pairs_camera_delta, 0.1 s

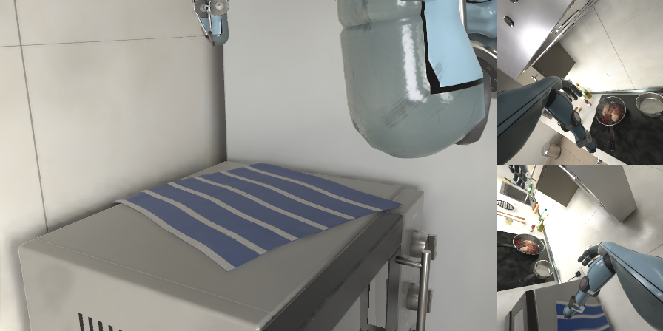R 39 -120 427, 2 96 27, -97 8 -21, 108, tips 16 23 126, 25 155 127, 7 155 127, -11 156 122, -28 156 103. L -43 -10 55, 3 96 27, 97 -8 21, 108, tips 16 -23 126, 25 -155 127, 7 -155 127, -11 -156 122, -28 -156 103. Camera 1523, -2 -96 -27

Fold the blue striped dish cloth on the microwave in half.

R: position x=+0 y=+0 z=+0 thumb thumb_x=+0 thumb_y=+1 thumb_z=+0 index index_x=+0 index_y=-1 index_z=+0 middle middle_x=+0 middle_y=-1 middle_z=+0 ring ring_x=+0 ring_y=-1 ring_z=+0 little little_x=+0 little_y=-1 little_z=+1 | L: position x=+0 y=+0 z=+0
